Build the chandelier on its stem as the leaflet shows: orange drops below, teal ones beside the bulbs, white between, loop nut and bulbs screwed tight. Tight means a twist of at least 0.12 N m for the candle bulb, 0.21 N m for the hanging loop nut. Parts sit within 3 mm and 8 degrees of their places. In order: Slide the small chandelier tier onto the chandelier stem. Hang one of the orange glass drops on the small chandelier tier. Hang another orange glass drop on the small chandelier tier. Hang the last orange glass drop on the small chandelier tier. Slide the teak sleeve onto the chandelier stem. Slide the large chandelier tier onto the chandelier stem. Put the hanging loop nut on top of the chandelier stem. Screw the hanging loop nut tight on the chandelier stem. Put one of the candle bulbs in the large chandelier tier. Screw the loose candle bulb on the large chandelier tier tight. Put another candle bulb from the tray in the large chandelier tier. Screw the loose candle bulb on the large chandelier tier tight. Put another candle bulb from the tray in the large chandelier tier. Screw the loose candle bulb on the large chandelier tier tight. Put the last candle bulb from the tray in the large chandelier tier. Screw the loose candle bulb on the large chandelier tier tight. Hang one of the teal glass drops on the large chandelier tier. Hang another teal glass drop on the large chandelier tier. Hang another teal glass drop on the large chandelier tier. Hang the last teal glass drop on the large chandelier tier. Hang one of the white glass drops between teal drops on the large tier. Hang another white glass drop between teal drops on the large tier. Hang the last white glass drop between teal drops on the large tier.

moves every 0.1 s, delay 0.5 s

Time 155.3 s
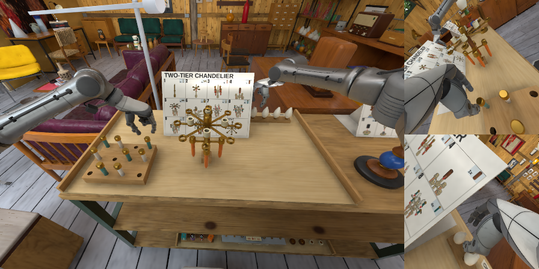C542 R567602422503600502454500589046t514520634i526582635m507582635r489544571e608537320 L446595364497600498402497479021t514475635i516422636m507453580r489456571e365564296

Rt501509500i500489500m500489500
Rt501505501i500496500m500490500
Rt500506499i499498499m500499499r500500499
Rt501515495i499496498m500498497r500500497
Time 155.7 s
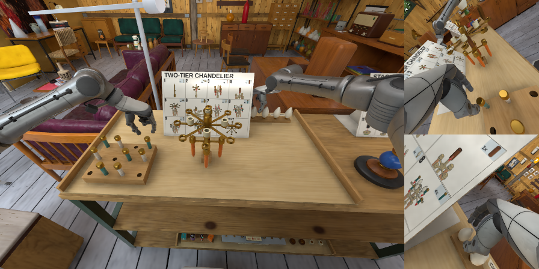C542 R567613423503600502454500589043t514521634i526580635m507580635r489544571e607542322 L446595364497600498402497479021t514475635i516422636m507453580r489456571e365564296

Rt501516495
Rt501515496i499491498m500492497r500500497
Rt501513497i499489498r500500497
R500496498500499500500t501514497m500491498r500500497
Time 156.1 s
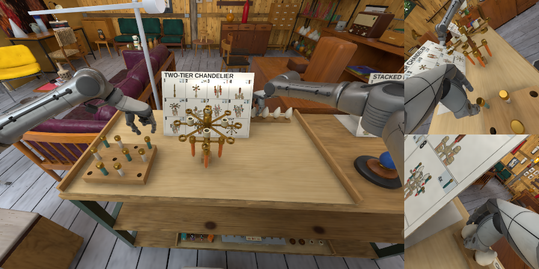C542 R567617423503600502454500589028t515526635i526571636m507570636r489544571e607544322 L446595364497600498402497479021t514475635i516422636m507453580r489456571e365564297

R500482499500498500500t501516496r500500497
R500466500500497500500t501516496r500501497
R500453499500494500500t501518495r500501497
R501447498500491499500t502518495r500501497e493481501
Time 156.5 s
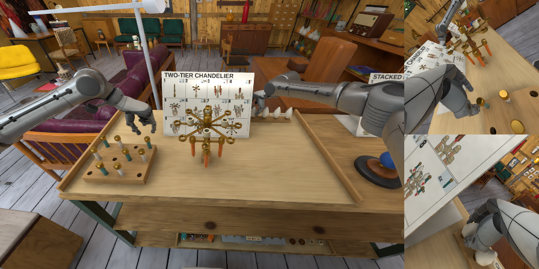C542 R566617423503600502454500589027t515530633i526573636m507572635r489544568e607544322 L446595364497600498402497479021t514475635i516422636m507453580r489456571e365564296

R501443498500489500500t502519495i498490497m499492497e489479503
R500442499500489500500t502521494i498489496m499491496r500501498
R500442498500489500500t502522494m499490496
R500442497499489500500t502522494r499501499
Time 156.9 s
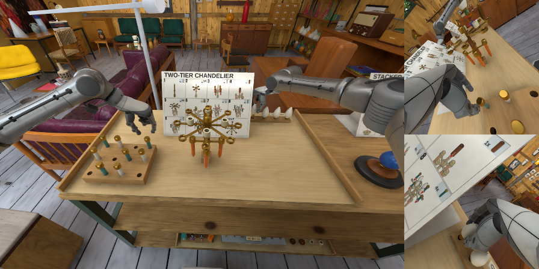C542 R566610423503600502452500588026t515528634i526571636m507571635r489544564e607542321 L446595364497600498402497479021t514475635i516422636m507453580r489456571e365564296

R499443495499489500500t502522494m500491497
R496445493500488500500t502521494
R491447490500488500500t502521494i498488497
R485450486499487500500t502521494e456474507
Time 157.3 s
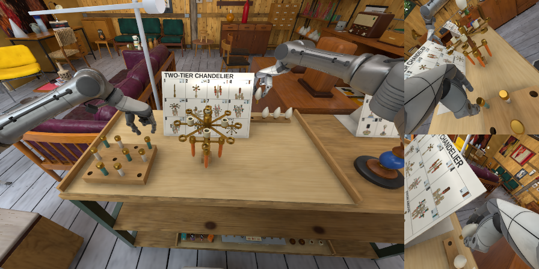C542 R567587422503600503440499580026t515529634i526571636m507571635r489545561e605533322 L446595364497600498402497479021t514475635i516422636m507453580r489456571e365564296

R476455479499487499500t502521494e472475502
R469460472500487499500t502521494e494480496
R466470467500488500500t502521494e510485491
R465477464499488500500t502521494
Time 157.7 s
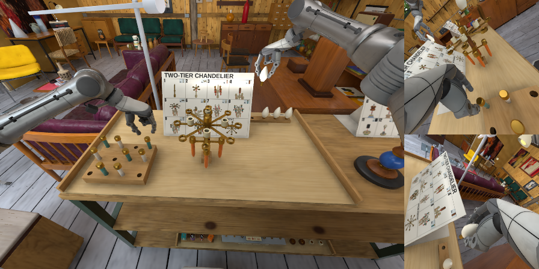C542 R568563421502600504427499568026t515529634i526571635m507571635r489546560e597524324 L446595364497600498402497479021t514475635i516422636m507453580r489456571e365564296

R463481464499489500500t502521494
R460482466499489501500t502521494
R459482465499489501500t502521494
R459482463499489501500t502521494
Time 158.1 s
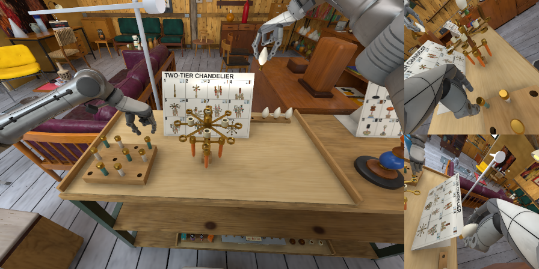C542 R559544413502600504415500553026t515529634i526572636m507571635r488546560e590514323 L446595364498600498402497479021t514475635i516422636m507453580r489456571e365564296

R460482462499489501500t502521494e495489497
R462483463499489501500t502521494
R462482465499489501500t502521494
R461483466499489500500t502521494
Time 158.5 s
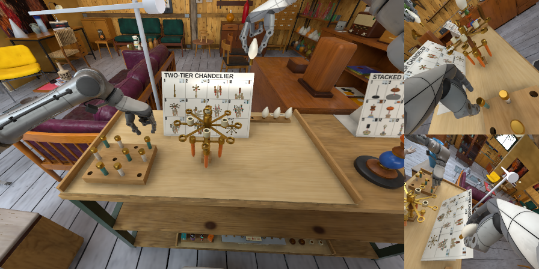C542 R544535399502600504407500538026t515529634i526572636m507571635r488546560e596509319 L446595364497600498402497479021t514475635i516422636m507453580r489456571e365564297

R460482465500489500500t502521494e482489502
R460482464500489501500t502521494e482489501
R461484463499488501500t502521494e481491502
R462489464499487501500t502521494e479494504
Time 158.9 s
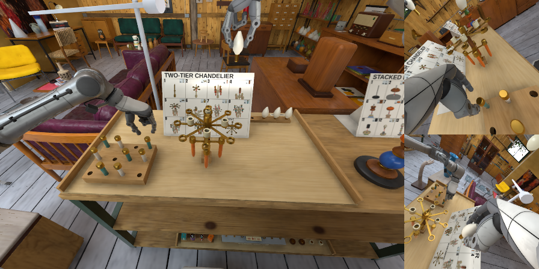C542 R526526382501600504402500520026t515529634i526572636m507571635r488546560e595503317 L446595364497600498402497479021t514475635i516422636m507453580r489456571e365564297

R463502466500486500500t501521494e482501507
R466519469500484500500t501521494e485510511
R476537479499484501500t501521494e491520514
R487550489499486501500t501521494e497529516
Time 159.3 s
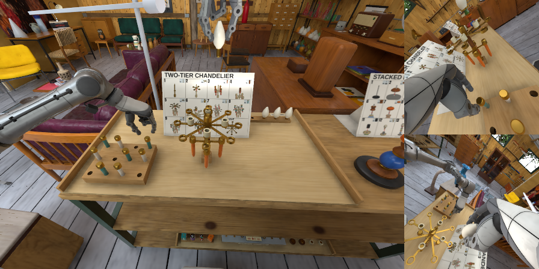C542 R511519369501600505400500506026t515529634i526572636m507571635r488546560e590499316 L446595364497600498402497479021t514475635i516422636m507453580r489456571e365564297

R496555495499488501500t501521494e502533516
R501554497499488500500t501521494e502533514
R501552498500489500500t501521494e500532513
R499549499500490500500t501521494e498530511
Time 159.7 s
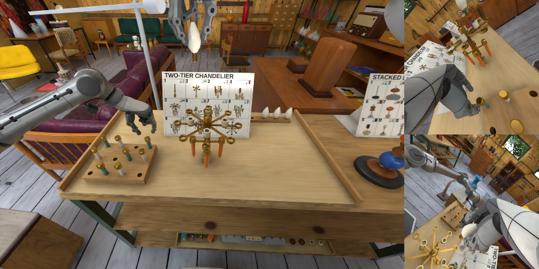C542 R496521355500600505401501484026t515529634i526572636m507571635r488546560e583499318 L446595364498600498402497479021t514475635i516422636m507453580r489456571e366565297

R500538499500492501500t501521494
R503526499500495501500t501521494
R503513499500498500500t501521494
Rt501521494
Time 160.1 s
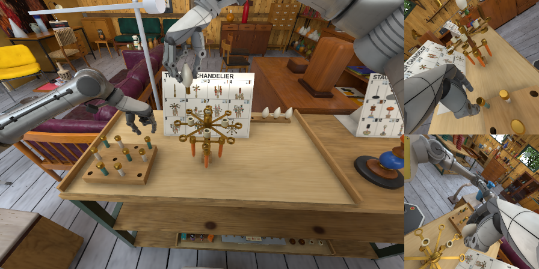C542 R493546353499600503407501463026t515529634i526572636m507571635r488546560e584514325 L446595364497600498402497479021t514475635i516422636m507453580r489456571e365564297

R501499498t501521494
Rt501521494
Rt501521494
Rt501521494
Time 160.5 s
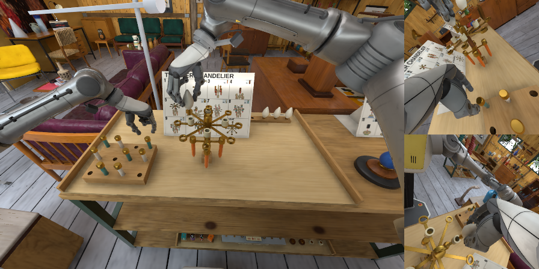C542 R494561353498600503411500454026t515529634i526572636m507571635r488546560e584522327 L446595364497600498402497479021t514475635i516422636m507453580r489456571e366564296

Rt501521494
Rt501521494
Rt501521494
Rt501521494
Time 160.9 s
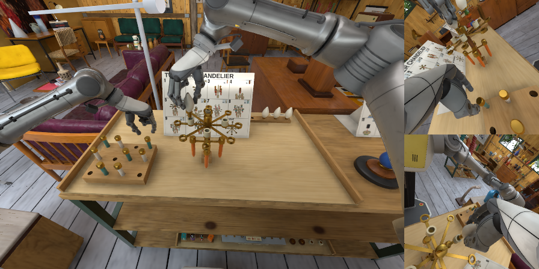C542 R494562353499600503411500454026t515529634i526572636m507571635r488546560e584522328 L446595364497600498402497479021t514475635i516422636m507453580r489456571e365564297

Rt501521494
Rt501521494
Rt501521494
R501500499t501521494
R501501498t501521494
R501503498t501521494
R501504498t501521494
R502504498t501521494
R502503499t501521494
R502503499t501521494
R501504499t501521494
R501505499t501521494
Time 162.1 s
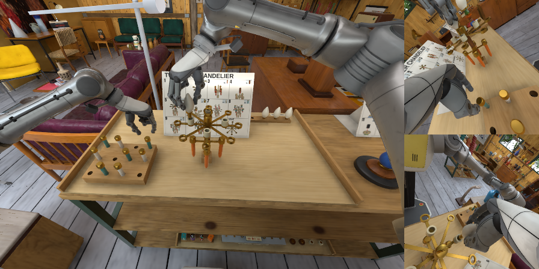C542 R494562353499600503411500454026t515529634i526572636m507571635r488546560e585522328 L446595364497600498402497479021t514475635i516422636m507453580r489456571e366564297

R501505498t501521494
R501504498t501521494
R501504499t501521494
Rt501522494
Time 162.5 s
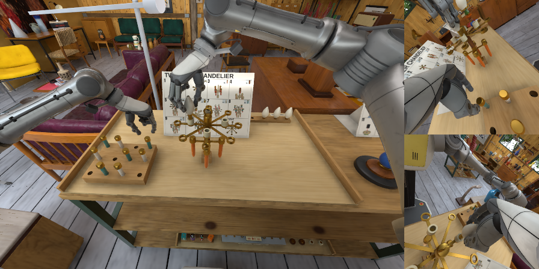C542 R494564353499600503411500454026t515529634i526571636m507571635r488546560e585523328 L446595364497600498402497479021t514475635i516422636m507453580r489456571e365564297

R501499499t501522494
Rt501522494
Rt501522493
R501499498t501522493
